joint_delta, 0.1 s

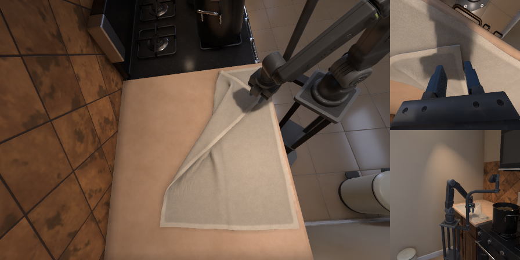R joints 31 2 135 -6 41 161, 215 -203 61, -1 -8 -100, 13 99 -8, 36. Camera 629 -67 704, -21 -33 -92, -66 74 -12

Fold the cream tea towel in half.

R492534517492451523500
